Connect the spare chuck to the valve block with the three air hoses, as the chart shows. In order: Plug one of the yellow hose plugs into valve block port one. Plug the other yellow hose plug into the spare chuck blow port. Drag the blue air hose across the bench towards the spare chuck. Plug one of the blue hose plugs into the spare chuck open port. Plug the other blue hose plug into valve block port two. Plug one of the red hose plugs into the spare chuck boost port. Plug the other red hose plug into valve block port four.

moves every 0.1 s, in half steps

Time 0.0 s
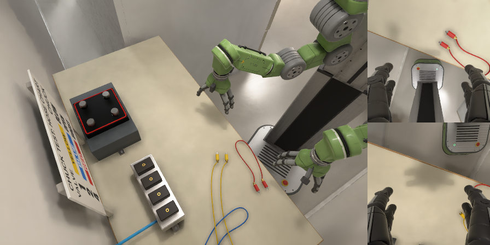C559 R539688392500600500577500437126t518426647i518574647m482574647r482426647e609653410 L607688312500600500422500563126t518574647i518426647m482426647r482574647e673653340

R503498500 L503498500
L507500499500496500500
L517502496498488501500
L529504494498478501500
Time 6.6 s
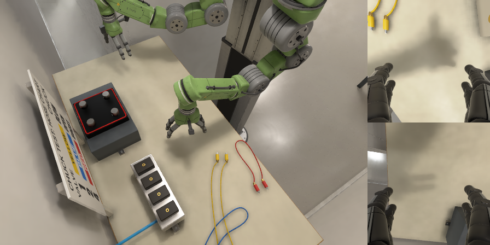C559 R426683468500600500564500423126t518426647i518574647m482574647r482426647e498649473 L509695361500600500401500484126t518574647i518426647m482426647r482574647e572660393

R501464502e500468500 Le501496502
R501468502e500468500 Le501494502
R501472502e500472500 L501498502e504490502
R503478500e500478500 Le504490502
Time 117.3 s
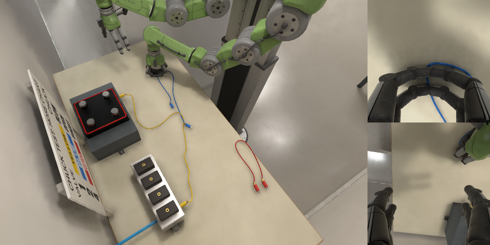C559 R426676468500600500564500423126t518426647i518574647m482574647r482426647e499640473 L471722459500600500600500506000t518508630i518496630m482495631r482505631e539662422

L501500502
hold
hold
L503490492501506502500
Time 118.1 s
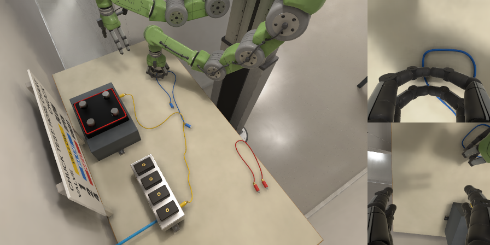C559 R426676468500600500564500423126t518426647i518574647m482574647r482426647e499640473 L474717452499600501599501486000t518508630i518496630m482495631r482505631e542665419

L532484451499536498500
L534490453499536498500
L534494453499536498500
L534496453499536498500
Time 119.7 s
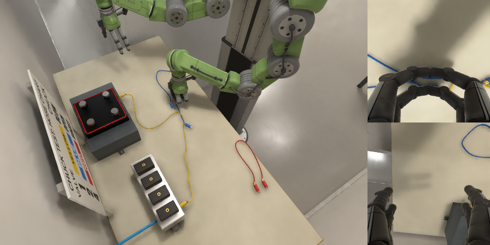C559 R426676468500600500564500423126t518426647i518574647m482574647r482426647e498640473 L501715412500600500538500407000t518508630i518496630m482495631r482505631e574673400

L518500482499514498500
L511500491
hold
hold
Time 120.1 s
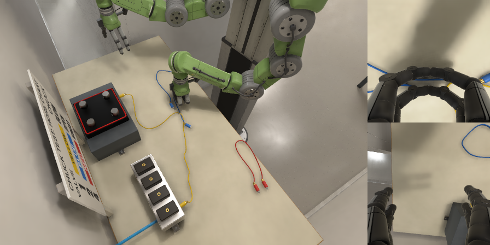C559 R426676468500600500564500423126t518426647i518574647m482574647r482426647e498640473 L502715410500600500534500406000t518508630i518496630m482495631r482505631e576673399

hold
L502500499
L502502499
L502506499
L500508500500502500500
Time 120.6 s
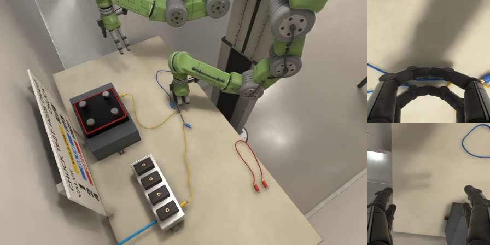C559 R426676468500600500564500423126t518426647i518574647m482574647r482426647e498640473 L502715410500600500534500406000t518508630i518496630m482495631r482505631e576673399

L502510499
L503510500
L503508500
L501508502
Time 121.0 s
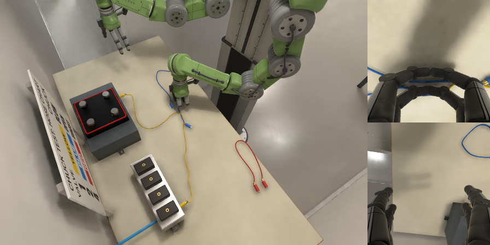C559 R426676468500600500564500423126t518426647i518574647m482574647r482426647e498640473 L502718410500600500533499406000t518508630i518496630m482495631r482505631e576674399

L501510502
L503510500
L503510500
L503510500
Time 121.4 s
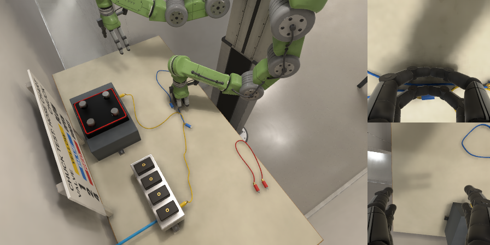C559 R426676468500600500564500423126t518426647i518574647m482574647r482426647e498640473 L502720410500600500533500406000t518508630i518496630m482495631r482505631e577674399

L502510499
L502510499
L503508500
L503506500
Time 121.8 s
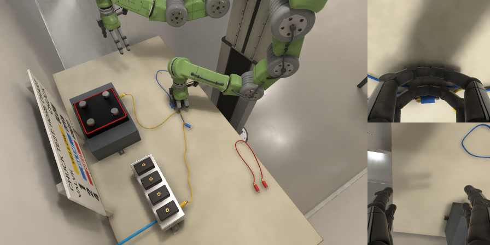C559 R426676468500600500564500423126t518426647i518574647m482574647r482426647e498640473 L501722410500600500533500406000t518508630i518496630m482495631r482505631e577675399

L503498500
hold
hold
hold
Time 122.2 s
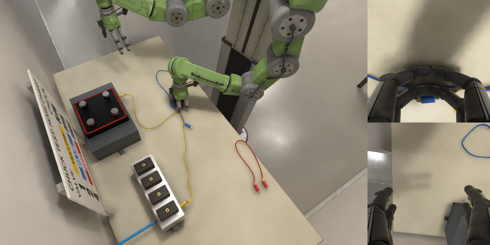C559 R426676468500600500564500423126t518426647i518574647m482574647r482426647e498640473 L501722410500600500533500406000t518508630i518496630m482495631r482505631e577675399

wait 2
L503500500
L503502500
hold
L501502504500502500500
L499502508500506500500
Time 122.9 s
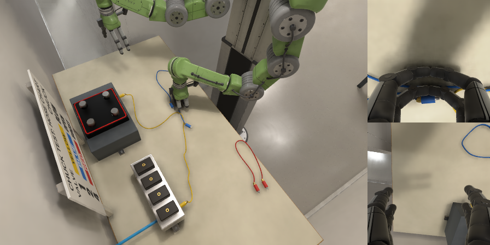C559 R426676468500600500564500423126t518426647i518574647m482574647r482426647e498640473 L501722410500600500533500405000t518508630i518496630m482495631r482506631e577675399

L499500514500510500500
L499500517500514500500
L498502520500516500500
L497502521500518500500
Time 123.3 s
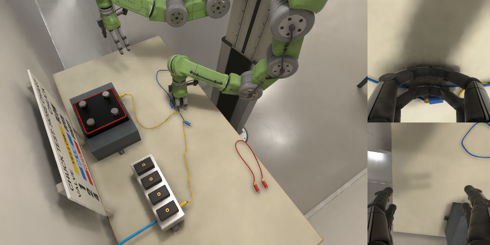C559 R426676468500600500564500423126t518426647i518574647m482574647r482426647e498640473 L501722414500600499524499403000t518508630i518496630m482496631r482506631e576675400

L497500524500520500500
L498500525500522500500
L499500527500522500500
L501500526502520499500
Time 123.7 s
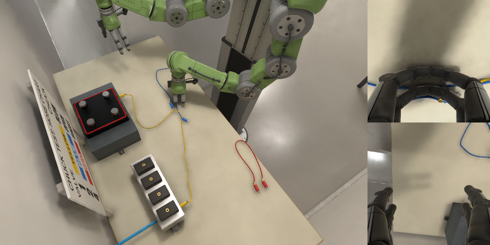C559 R426676468500600500564500423126t518426647i518574647m482574647r482426647e498640473 L500722419500600499508499400000t518508630i518496630m482496631r482506631e574674401

L502502524502520499500
L502500527500518500500
L503500529500512500500
L503500529
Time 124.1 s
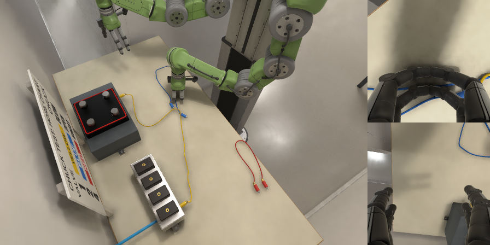C559 R426676468500600500564500423126t518426647i518574647m482574647r482426647e498640473 L500722424500600499496499400000t518508630i518496630m482496631r482506631e572674402

L503500529
L503500529
L503500529
L503502529
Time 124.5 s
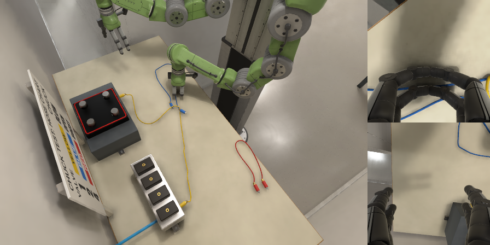C559 R426676468500600500564500423126t518426647i518574647m482574647r482426647e498640473 L500722430500600499496499400000t518508630i518496630m482496631r482506631e571674403

L505502527
L505500527
L503500529
L503502529
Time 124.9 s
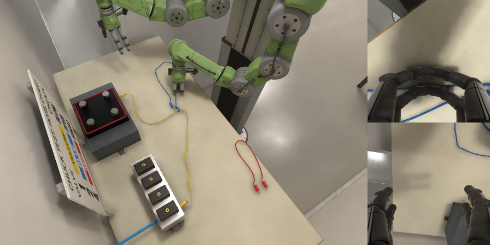C559 R426676468500600500564500423126t518426647i518574647m482574647r482426647e498640473 L500722436500600499496499400000t518508630i518496630m482496631r482506631e569674405

L503500529
L505500527
L505502527
L504500526
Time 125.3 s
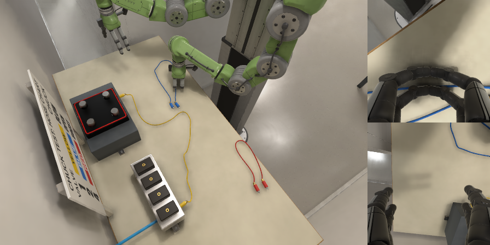C559 R426676468500600500564500423126t518426647i518574647m482574647r482426647e498640473 L500722442500600499496499400000t518508630i518496630m482496631r482506631e567673407

L504500523
L504502520
L504500517
L503500510
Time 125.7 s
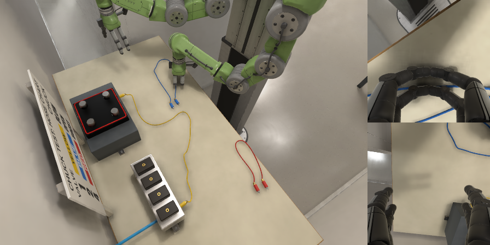C559 R426676468500600500564500423126t518426647i518574647m482574647r482426647e498640473 L500722447500600499496499400000t518508630i518496630m482496631r482506631e566673408

L504502505500502500500
hold
L503500500
hold
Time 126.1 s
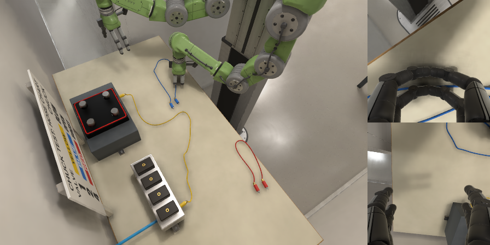C559 R426676468500600500564500423126t518426647i518574647m482574647r482426647e498640473 L500722447500600499495499400000t518508630i518496630m482496631r482506631e566673408

hold
hold
hold
hold
L504502502500506500500
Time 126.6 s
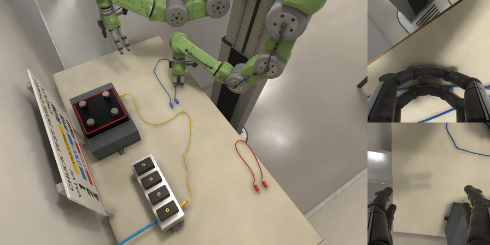C559 R426676468500600500564500423126t518426647i518574647m482574647r482426647e498640473 L500722447500600499495499400000t518508630i518496630m482496631r482506631e566673408

L504502505500514500500
L504500505500522500500
L504500505500528500500
L504502505500534500500
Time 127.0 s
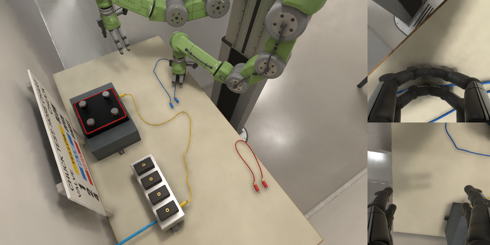C559 R426676468500600500564500423126t518426647i518574647m482574647r482426647e498640473 L501722448500600499478499403000t518508630i518496630m482496631r482506631e566673409

L505500506500536500500
L505500506500536500500
L504502505500538500500
L504500505500538500500
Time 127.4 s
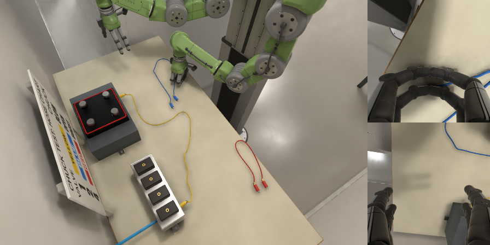C559 R426676468500600500564500423126t518426647i518574647m482574647r482426647e498640473 L501722450500600499452499413000t518508630i518496630m482496631r482506631e566673409

L507500505500534500500
L509502508500524500500
L511500509500512500500
L512500511500504500500
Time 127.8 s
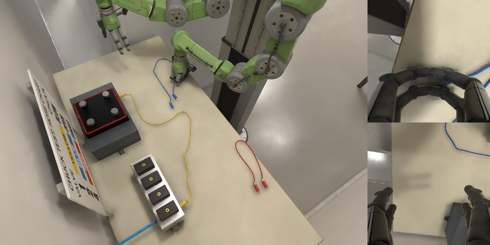C559 R426676468500600500564500423126t518426647i518574647m482574647r482426647e498640473 L502722451500600499439499421000t518508630i518496630m482496631r482506631e566672409

L512500511
L511500509
L508502506
hold
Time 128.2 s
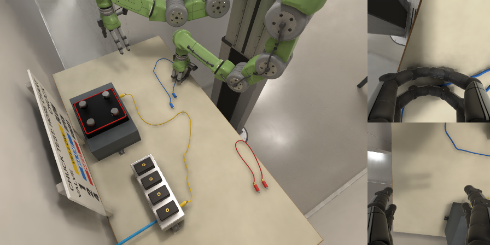C559 R426676468500600500564500423126t518426647i518574647m482574647r482426647e498640473 L504722453499600499439499421000t518508630i518496630m482496631r482506631e567672409

hold
L504500499
L510490487t500498499i500503498m500503498r500495498
L514478470502496499500t500504500i500495499m500495499r500503499
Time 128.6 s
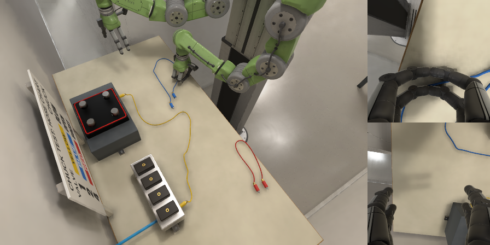C559 R426676468500600500564500423126t518426647i518574647m482574647r482426647e498640473 L505721451500600500439499421000t518508630i518496630m482495631r482506631e568672409

L509472455500484500500t500510501i500487500m500488500r500511500
L503472448500472500500t500511501i500485500m500486500r500514500
L499478453500466500500t500508500
L494486463500464500500m500494500
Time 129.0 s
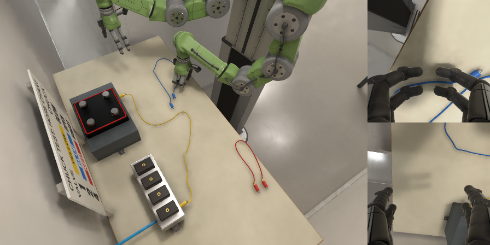C559 R426676468500600500564500423126t518426647i518574647m482574647r482426647e498640473 L505715441500600501457500410021t518519631i518482630m482482631r482518631e571672405

L491490471499462498500
L492490472497462500500
L492492475498464501500
L493494477500464500500
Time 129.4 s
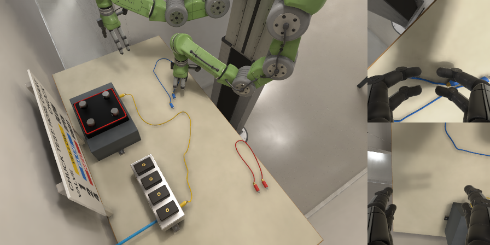C559 R426676468500600500564500423126t518426647i518574647m482574647r482426647e498640473 L503714435500600500484500401023t518520631i518480630m482480631r482520631e571672404

L492496478500464500500
L493496480500464500500
L493496482500464500500
L493498482498464501500
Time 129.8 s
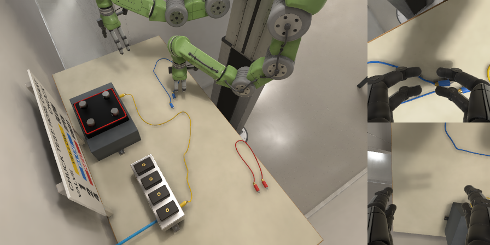C559 R426676468500600500564500423126t518426647i518574647m482574647r482426647e498640473 L501713431500600500511500401023t518520631i518480630m482480631r482520631e570673403

L492498481498464501500
L493496480500464500500
L494496481500464500500
L493498480500462500500
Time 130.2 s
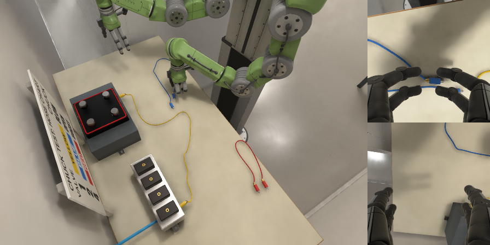C559 R426676468500600500564500423126t518426647i518574647m482574647r482426647e498640473 L499713426500600500538500408023t518520631i518480630m482480631r482520631e569673403

L492498481500464500500
L492498481500464500500
L493498482500464500500
L493498482500464500500
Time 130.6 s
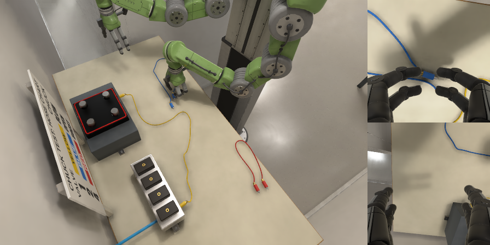C559 R426676468500600500564500423126t518426647i518574647m482574647r482426647e498640473 L496713422500600500562500421023t518520631i518480630m482480631r482520631e568673403

L493496482500464500500
L494496484498464501500
L495498485498464501500
L495498485500464500500
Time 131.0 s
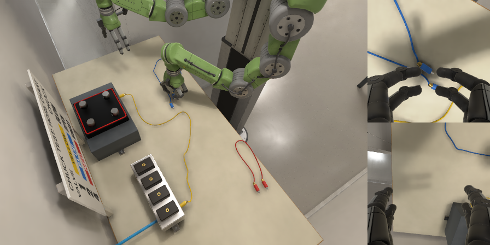C559 R426676468500600500564500423126t518426647i518574647m482574647r482426647e498640473 L495712419500600500581500441023t518520631i518480630m482480631r482520631e567674402

L494500487500464500500
L495500488500464500500
L495500488500464500500
L497498490500464500500
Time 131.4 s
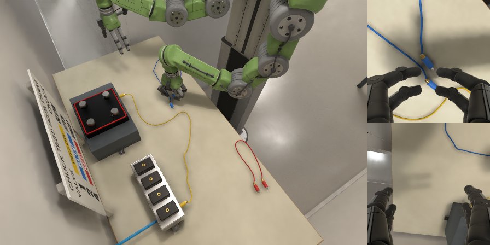C559 R426676468500600500564500423126t518426647i518574647m482574647r482426647e498640473 L493712416501600500594500466023t518520631i518480630m482480631r482520631e565674402

L498498491500464500500
L498498488500464500500
L498500488500464500500
L498500491498462501500
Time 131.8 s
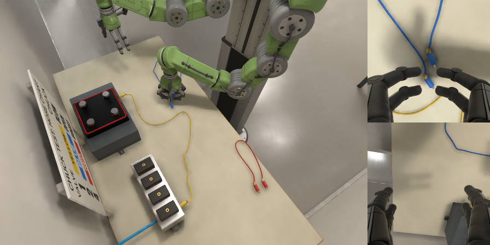C559 R426676468500600500564500423126t518426647i518574647m482574647r482426647e498640473 L492712414501600501600499493023t518520631i518480630m482480631r482520631e564674402

L498500494498464501500
L499500493500464500500
L499498493500464500500
L499500493500464500500
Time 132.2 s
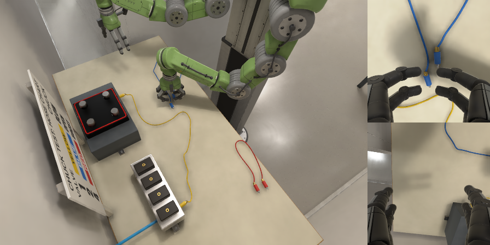C559 R426676468500600500564500423126t518426647i518574647m482574647r482426647e498640473 L492712412501600500598499520023t518520631i518480630m482480631r482520631e564675401

L500502494500468500500
L499502496500474500500
L500502497500480500500
L502500499501486502500
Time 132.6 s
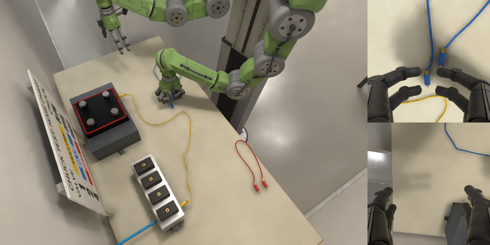C559 R426676468500600500564500423126t518426647i518574647m482574647r482426647e498640473 L491713412501600501593499538023t518520631i518480630m482480631r482520631e563675401

hold
L502498499498498501500
hold
L503500500500500500500
hold
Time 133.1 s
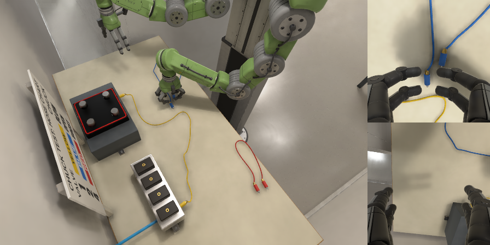C559 R426676468500600500564500423126t518426647i518574647m482574647r482426647e498640473 L491713412500600500592500540023t518520631i518480630m482480631r482520631e563675401

hold
L500502500507500502500
L498506501512498505500
L497508500514498507500
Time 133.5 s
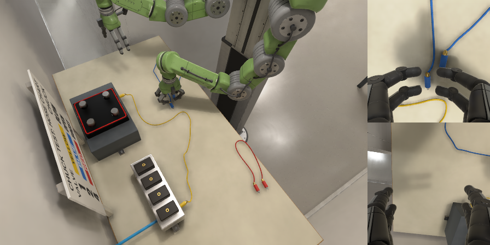C559 R426676468500600500564500423126t518426647i518574647m482574647r482426647e498640473 L490714412498600506591499540023t518520631i518480630m482480631r482520631e564676401

L499510498514498507500
L500510500514498507500
L500510500512498505500
L500508500511500507500
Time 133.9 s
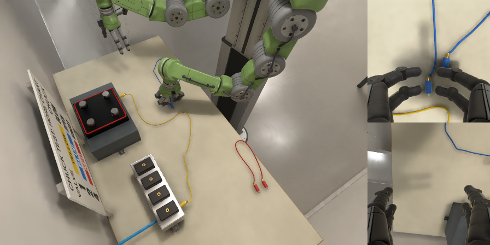C559 R426676468500600500564500423126t518426647i518574647m482574647r482426647e498640473 L489717412494599516591499541023t518520631i518480630m482480631r482520631e567677399

L502508499510500505500
L502510499510500505500
L502512499508500503500
L499508498505500503500
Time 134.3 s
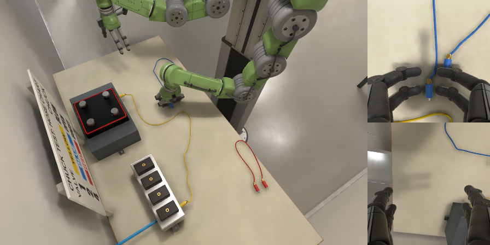C559 R426676468500600500564500423126t518426647i518574647m482574647r482426647e498640473 L489719412491597522591499541023t518520631i518480630m482480631r482520631e569677399

L495504497
L493504495
L492502494
L492500494
